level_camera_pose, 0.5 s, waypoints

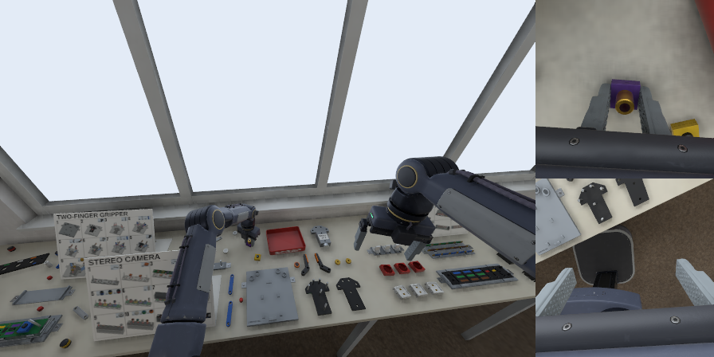R 292 401 279, 0 100 0, 97 0 -24, 110. L -98 814 609, 0 100 0, 88 0 -48, 29. Base. Camera 830, 0 55 83, 100 0 0
R573600320500600500597500476110 L476704402500600500588500452029 B500500500

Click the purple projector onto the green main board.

L475681403500600500588500452000
